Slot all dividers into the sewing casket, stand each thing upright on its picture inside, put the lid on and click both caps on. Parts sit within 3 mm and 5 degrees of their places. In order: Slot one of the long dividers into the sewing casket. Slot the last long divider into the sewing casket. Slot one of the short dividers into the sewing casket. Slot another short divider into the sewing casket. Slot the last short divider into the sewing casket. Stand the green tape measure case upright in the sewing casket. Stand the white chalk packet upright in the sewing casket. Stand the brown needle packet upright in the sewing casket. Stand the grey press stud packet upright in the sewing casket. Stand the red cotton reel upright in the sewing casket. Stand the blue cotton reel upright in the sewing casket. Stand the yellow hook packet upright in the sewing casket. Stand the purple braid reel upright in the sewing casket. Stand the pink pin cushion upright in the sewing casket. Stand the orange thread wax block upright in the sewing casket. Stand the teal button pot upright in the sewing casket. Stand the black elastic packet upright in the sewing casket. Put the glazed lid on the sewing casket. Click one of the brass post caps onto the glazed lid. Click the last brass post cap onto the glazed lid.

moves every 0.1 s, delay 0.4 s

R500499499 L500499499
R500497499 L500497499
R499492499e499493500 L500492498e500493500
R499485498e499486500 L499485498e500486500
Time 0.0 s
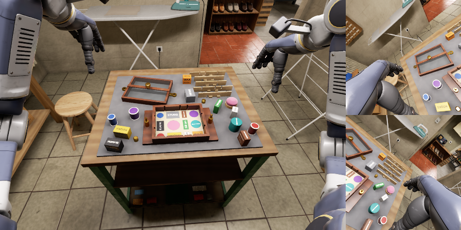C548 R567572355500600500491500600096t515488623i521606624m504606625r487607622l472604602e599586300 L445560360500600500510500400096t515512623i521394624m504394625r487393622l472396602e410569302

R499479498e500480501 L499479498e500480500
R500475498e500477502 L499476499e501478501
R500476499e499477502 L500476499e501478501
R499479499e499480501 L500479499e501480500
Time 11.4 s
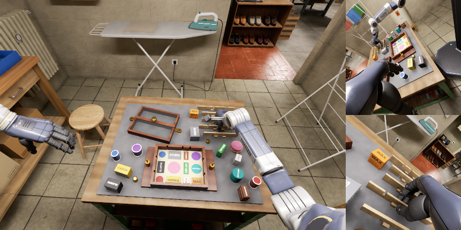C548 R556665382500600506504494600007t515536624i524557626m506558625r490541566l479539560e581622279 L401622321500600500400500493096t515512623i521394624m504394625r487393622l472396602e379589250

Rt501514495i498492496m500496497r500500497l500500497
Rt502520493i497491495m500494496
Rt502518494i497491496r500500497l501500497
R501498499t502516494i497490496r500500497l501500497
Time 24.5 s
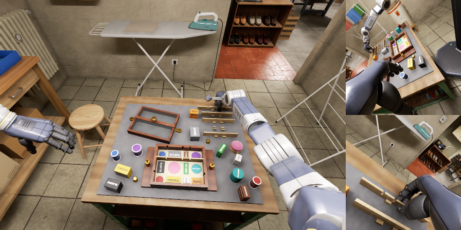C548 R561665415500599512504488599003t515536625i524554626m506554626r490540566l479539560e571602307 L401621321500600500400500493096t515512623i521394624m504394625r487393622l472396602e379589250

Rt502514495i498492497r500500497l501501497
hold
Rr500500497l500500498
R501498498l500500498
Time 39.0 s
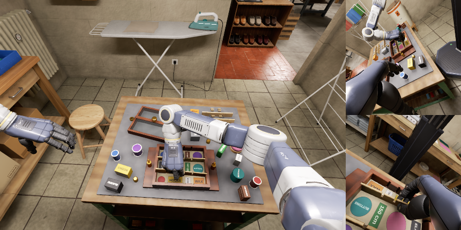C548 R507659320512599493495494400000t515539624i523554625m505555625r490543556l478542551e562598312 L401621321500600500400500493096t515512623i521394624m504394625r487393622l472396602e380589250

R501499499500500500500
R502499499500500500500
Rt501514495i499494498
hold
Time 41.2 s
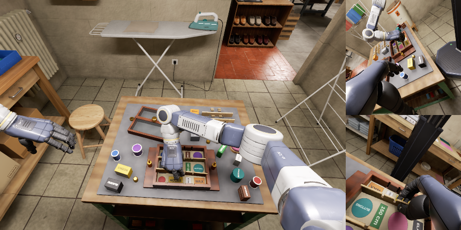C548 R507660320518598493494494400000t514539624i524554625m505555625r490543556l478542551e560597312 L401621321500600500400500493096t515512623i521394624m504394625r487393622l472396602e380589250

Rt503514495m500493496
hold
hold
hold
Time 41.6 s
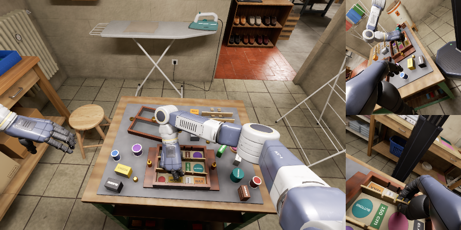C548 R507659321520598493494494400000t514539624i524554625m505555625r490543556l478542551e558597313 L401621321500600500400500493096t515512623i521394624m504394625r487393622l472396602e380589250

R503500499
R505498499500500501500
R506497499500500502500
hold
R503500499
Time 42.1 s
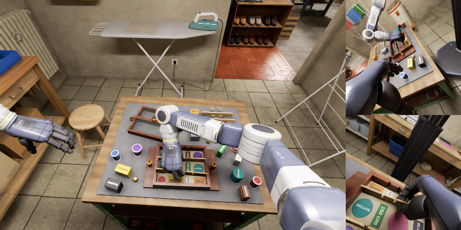C548 R507660320519598493494494400000t514539624i524554625m506555625r490543556l478542551e559597313 L401621321500600500400500493096t515512623i521394624m504394625r487393622l472396602e380589250

R502501499500501499500
R502501499500501498500
R502501499500500498500
R502502499500500498500
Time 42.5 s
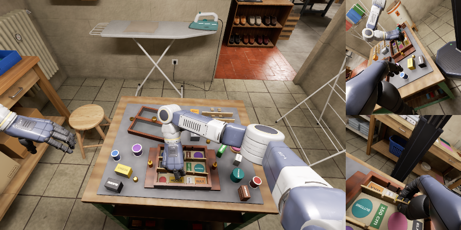C548 R508659320517598493494494400000t514539624i524554625m506555625r490543556l478542551e560597312 L401621321500600500400500493096t515512623i521394624m504394625r487393622l472396602e380589250

R502502498500500498500
R501502498500500498500
R501503499500500498500
R501504499500500498500
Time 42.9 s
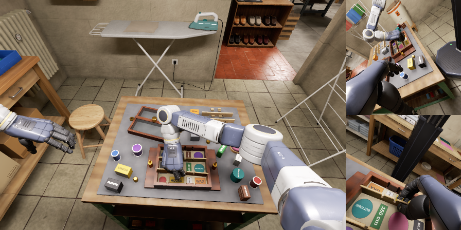C548 R508660320520598493494494400000t514539624i524554625m506555625r490543556l478542551e560597312 L401621321500600500400500493096t515512623i521394624m504394625r487393622l472396602e380589250

R502499499500500500500
hold
R502500499
hold
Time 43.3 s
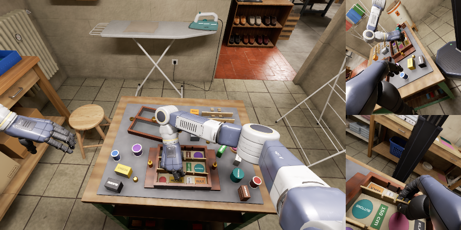C548 R508660320523597492493494400000t515539624i524554625m506555625r490543556l478542551e558597313 L401621321500600500400500493096t515512623i521394624m504394625r487393622l472396602e380589250

hold
hold
R503499499
R505498499501500501500e505496502
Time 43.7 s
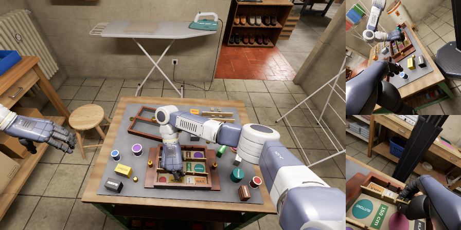C548 R508660320522597492494494400000t514539624i524554625m506555625r490543556l478542551e558597313 L401621321500600500400500493096t515512623i521394624m504394625r487393622l472396602e380589250

R506497499501500502500e506494503
Re503494503
R503500499500500500500
R502501499500500499500
R502501500500500498500
R502501500500500498500
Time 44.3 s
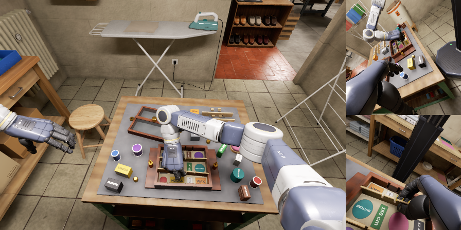C548 R509659320521598493494494400000t514539624i524554625m506555625r490543556l478542551e560596313 L401621321500600500400500493096t515512623i521394624m504394625r487393622l472396602e380589250

R502501499500500498500
R502502498500500498500
R502502498500500498500
R501502499500500498500
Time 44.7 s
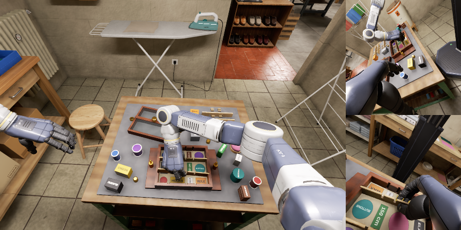C548 R509660320522597493494494400000t514539624i524554625m506555625r490543556l478542551e559595314 L401622321500600500400500493096t515512623i521394624m504394625r487393622l472396602e380589250

R501503499500500497500
R501504499500500497500
R501499499500500500500
R502499499
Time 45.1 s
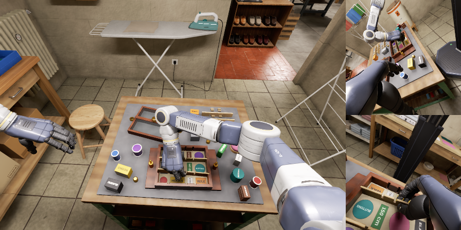C548 R509660320525597493494494400000t514539624i524554625m506554624r490543556l478542551e558595314 L401622321500600500400500493096t515512623i521394624m504394625r487393622l472396602e380589250

R502500499500500500500
hold
hold
hold
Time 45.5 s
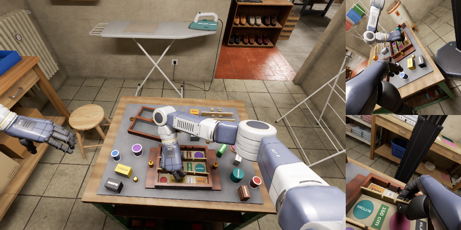C548 R509660320527596493494494400000t515539624i524554625m506555625r490543556l478542551e556595314 L401622321500600500400500493096t515512623i521394624m504394625r487393622l472396602e380590250

hold
R503498499
R505497499500500502500
R505497499
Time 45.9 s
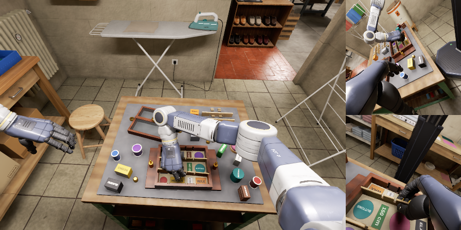C548 R509660320527596493494494400000t515539624i524554625m506555625r490543556l478542551e556595314 L401622321500600500400500493096t515512623i521394624m504394625r487393622l472396602e380589250

hold
R503500499
R503501499500501499500
R502502499500501498500
R501502500500500498500
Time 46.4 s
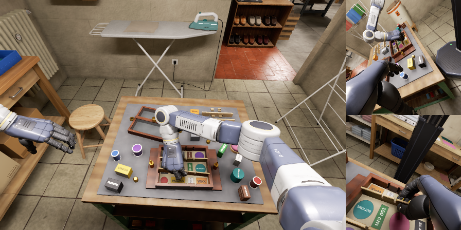C548 R510659320526596493494494400000t514539624i524554625m506555625r490543556l478542551e558595314 L401622321500600500400500493096t515512623i521394624m504394625r487393622l472396602e380589250

R501501499500499498500
R501501498500500498500
R501502498500500498500
R501502499500500498500
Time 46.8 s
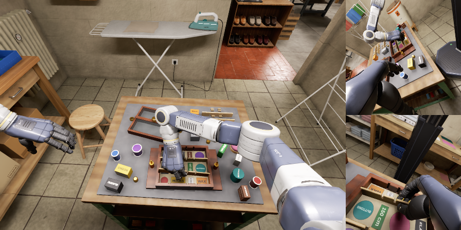C548 R510660320527596492493494400000t514539624i524554625m506555625r490543556l478542551e557595314 L401622321500600500400500493096t515512623i521394624m504394625r487393622l472396602e380589250

R500503499500500498500
R500504499500500498500
R501499499500500500500
hold
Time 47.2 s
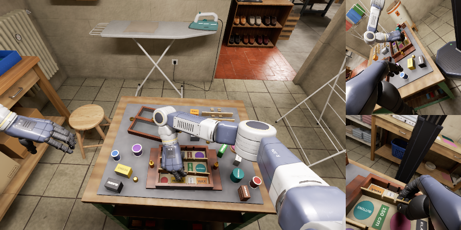C548 R510660320530595492493494400000t515539624i524554625m506554624r490543556l478542551e555595314 L401622321500600500400500493096t515512623i521394624m504394625r487393622l472396602e380589250

R502500499500500500500
hold
hold
hold
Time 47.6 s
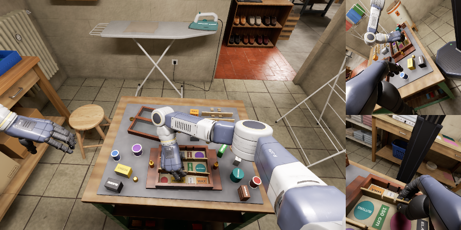C548 R509660321532594492493494400000t515539624i524554625m506555625r490543556l478542551e554595314 L401622321500600500400500493096t515512623i521394624m504394625r487393622l472396602e380589250

R501499499500500499500
R501497499
R501495499500500499500
R501494498500500498500
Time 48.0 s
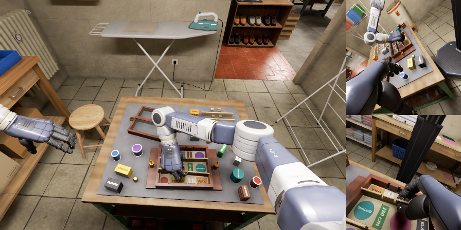C548 R510660320532594492493494400000t515539624i524554625m506555625r490543556l478542551e554595314 L401622321500600500400500493096t515512623i521394624m504394625r487393622l472396602e380589250

R501494498500499496500e492493504
R500495498500499496500e491490505
R500496499500500496500e492492503
R501497499500500497500e493495502
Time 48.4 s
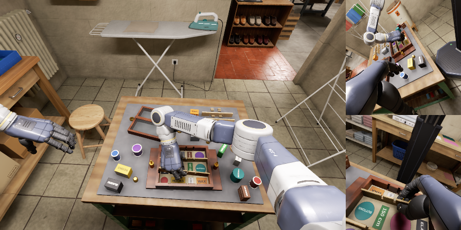C548 R510659320534594492493494400000t515539624i524554625m506555625r490543556l478542551e553595314 L401622321500600500400500493096t515512623i521394624m504394625r487393622l472396602e380589250

R501498499499500498500
R501498499
hold
Ri498493497m500494497
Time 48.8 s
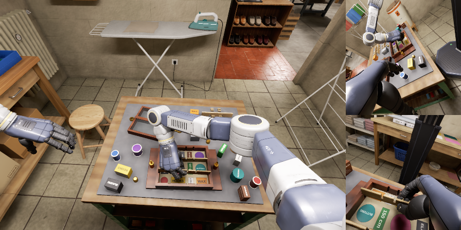C548 R509657320540591492494494400000t515539624i524554625m506555625r490543556l478542551e551592316 L401622321500600500400500493096t515512623i521394624m504394625r487393622l472396602e380590250

hold
hold
R502500499501500499500
R502501499501500498500
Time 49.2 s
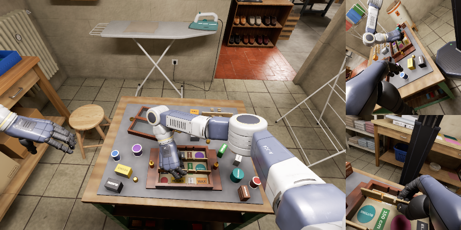C548 R509657320541591492494494400000t515539624i524554625m506555625r490543556l478542551e549591316 L401622321500600500400500493096t515512623i521394624m504394625r487393622l472396602e380590250

R501502499500500498500
R501502499500500498500
R501501499500500498500
R501501499
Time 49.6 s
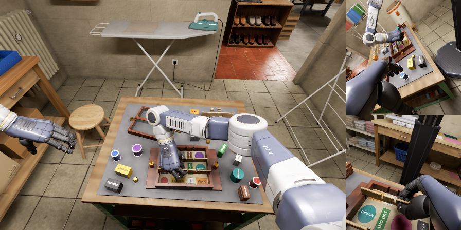C548 R510657320542591492494494400000t515539624i523554625m506555625r490543556l478542551e549591316 L401622321500600500400500493096t515512623i521394624m504394625r487393622l472396602e380590250

R501501499500500499500
R501502498500500499500
R501502498500500499500t501515494
R501502499500500499500
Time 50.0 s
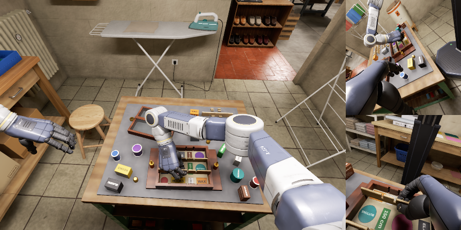C548 R510658320545589492493494400000t515539624i523554625m506555625r490543556l478542551e547591316 L401622321500600500400500493096t515512623i521394624m504394625r487393622l472396602e380590250

hold
R501500499
hold
hold
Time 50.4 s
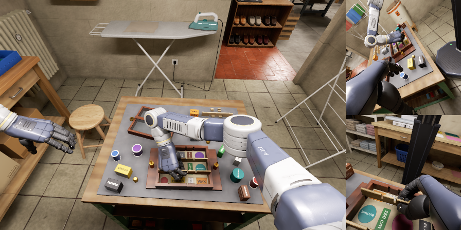C548 R510659320546588492493494400000t515539624i523554625m506555625r490543556l478542551e546592315 L401622321500600500400500493096t515512623i521394624m504394625r487393622l472396602e380590250

R501500499
R501502499
R501503499
R501504499501500501500
R501505499
R501505499
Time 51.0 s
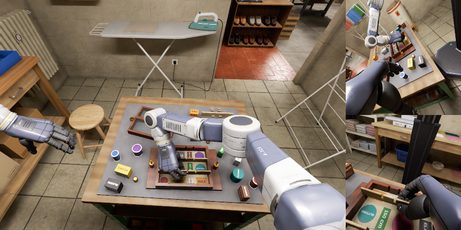C548 R509659320546588492493494400000t515540624i523555625m506555625r490543556l478542551e545592315 L401622321500600500400500493096t515512623i521394624m504394625r487393622l472396602e380590250

R501505499
R501505499
R501505499
R501505499
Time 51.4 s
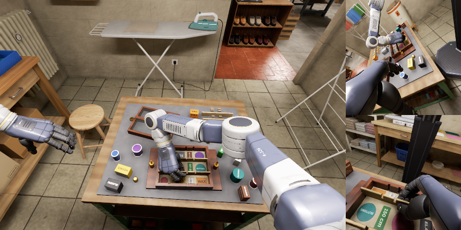C548 R509662320546589492493495400000t515540624i523554625m506555625r490543556l478542551e545593315 L401622321500600500400500493096t515512623i521394624m504394625r487393622l472396602e380590250

R501504499
hold
hold
Rt500508497i500496498m500496498
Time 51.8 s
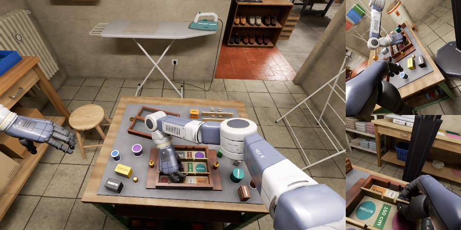C548 R509664320546589492493495400000t515540624i523555625m506555625r490543556l478542551e544594314 L401622321500600500400500493096t515512623i521394624m504394625r487393622l472396602e380590250

R501499499t500501500i500499500m500499500
Rt500499500i500501500m500501500
Rt500498500i500503500m500503500
Rt500497500i500503500m500503500
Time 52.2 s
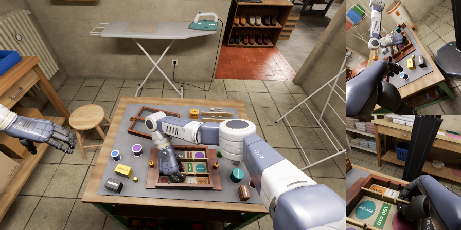C548 R509665320546589492493495400000t515540624i523555625m506555625r490543556l478542551e543594314 L401622321500600500400500493096t515512623i521394624m504394625r487393622l472396602e380590250

hold
Rt500498500r500499502l500499501
Rt500498500i500501500m500501500r500496504l500498505
R501491498i500502500m500501500r500499505l500499504
R501481498m500501500r500499503l501498504
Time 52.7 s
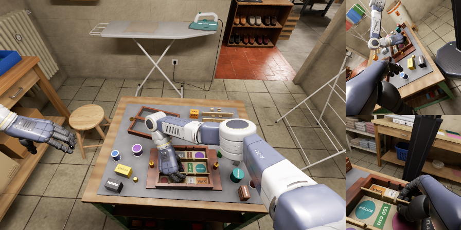C548 R509665320546589492493495400006t515537624i524557625m506558625r490543556l478542551e544594314 L401622321500600500400500493096t515512623i521394624m504394625r487393622l472396602e380590250

R502472500500502500500r500501505l501499504e510487507
R502467501500505501500l501499504e513479510
R505470503500513502500e521477510
R508476506500521503500r500500502e528482507
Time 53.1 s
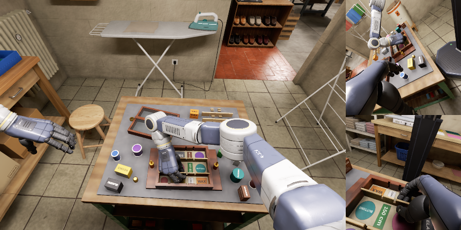C548 R509663320546589492493495400010t515534624i524559625m506559625r490540559l478540554e544594314 L401622321500600500400500493096t515512623i521394624m504394625r487393622l472396602e380590250

R511483509501524503500e532491501
R513489512501525503500t500497500i500503500m500503500r500499501e532498497
R515494513501526504500r500499501e534502494
R516497514502525504500
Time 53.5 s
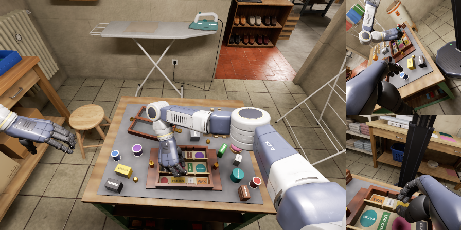C548 R510650321543589488483495401011t515534624i524560625m506560625r490541564l479539559e552586318 L401622321500600500400500493096t515512623i521394624m504394625r487393622l472396602e380590250

R516498514503525503500
R516499514503525502500
R516499513503524502500
R516500513503524503500e530503484
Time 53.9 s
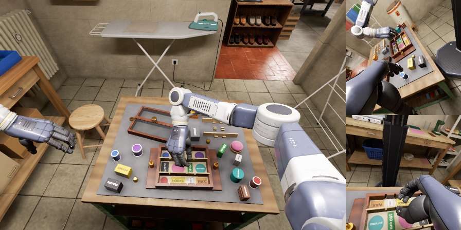C548 R514645326531592475448495415015t515532624i524562625m506562625r490540566l479539559e567583317 L401622321500600500400500493096t515512623i521394624m504394625r487393622l472396602e379590250

R516500514503525502500e529502483
R516499513504525502500e528504481
R516499513504525502500
R516499513504525501500
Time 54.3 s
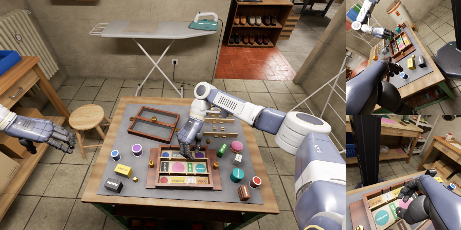C548 R521644333515594470417495444017t515531624i524563625m506563625r490540566l479539559e585586310 L401621321500600500400500493096t515512623i521394624m504394625r487393622l472396602e379589250

R515500512504524500500
R515500512504524500500e520503478
R515499513504525500500e519501478
R515499513504525500500e517502478
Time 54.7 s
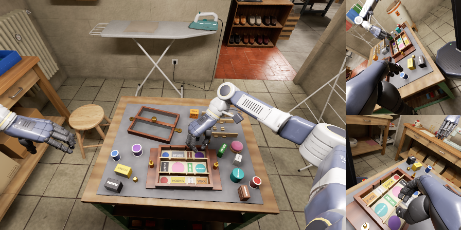C548 R527644339502596471403495476017t515531624i524563625m506563625r490540566l479539559e595588303 L401621321500600500400500493096t515512623i521394624m504394625r487393622l472396602e379589250

R514500512504525499500
R514500512504525498500
R514499512504524498500
R514499512504524498500e511496485
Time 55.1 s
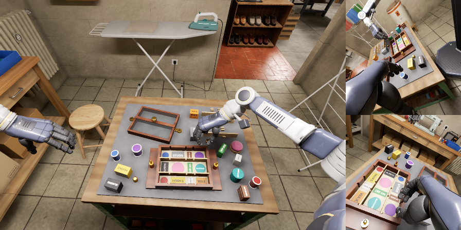C548 R533645346492597478401495514017t515531624i524563625m506563625r490540566l479539559e604590292 L401622321500600500400500493096t515512623i521394624m504394625r487393622l472396602e379590250

R514500512504525498500e510492489
R514500513503525497500
R514499513503525497500
R513499512503525497500
